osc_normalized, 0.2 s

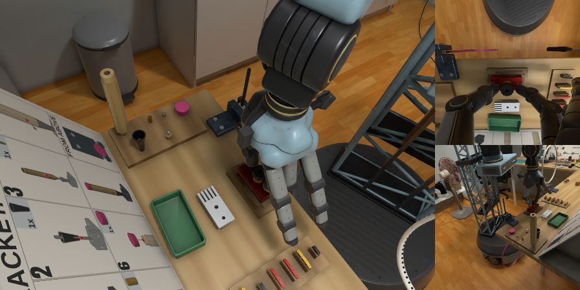R 442 -286 72, 0 0 -100, 43 90 0, 33, tips 0 -30 176, 30 124 158, 0 27 178, -30 124 157. Camera 744 -207 578, -49 -28 -83, -58 81 7

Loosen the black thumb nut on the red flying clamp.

[0.003, 0.000, 0.000, -0.006, 0.008, -0.638, 0.57, 0.000, 0.000, 0.000, 0.000, 0.006, -0.007, 0.000, 0.000, 0.000, 0.000, 0.005, -0.008]
